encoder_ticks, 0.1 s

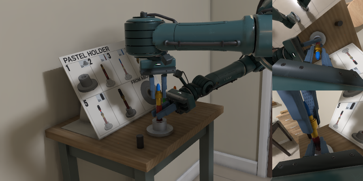R joints 36 39 -71 106 -146 10 13, 454 21 66, 48 84 -26, 87 -50 0, 17. L joints 91 16 -96 91 -89 85 -164, 451 15 133, 0 0 -100, 86 52 0, 25. Torso joints 390. Base. Camera 29 966 484, 44 -84 -31, -89 -45 -6
2454,2492,1244,3259,386,2160,2193,17,3082,2234,960,3088,1031,3013,182,25,390,0,0,2048

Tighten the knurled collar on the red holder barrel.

2455,2492,1243,3257,387,2156,2193,12,3082,2235,961,3090,1031,3013,168,21,390,0,0,2048
